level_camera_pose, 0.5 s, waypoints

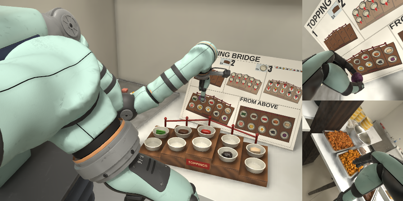R 13 273 222, -1 100 0, 98 0 -19, 81, tips 13 -10 103, 18 89 104, 3 89 105. L 184 418 919, -1 100 0, -18 0 -98, 12, tips 13 -21 104, 13 -56 105, 5 -37 60. Base. Camera 557, 0 43 90, 100 0 0
R503568305499600500598500481081t500500500i500500500m500500500 L546605480499600500482500402012t500500500i500500500m500500500 B500500500

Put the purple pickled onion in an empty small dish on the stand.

L571608439500600500469500405000t500497499i500503499
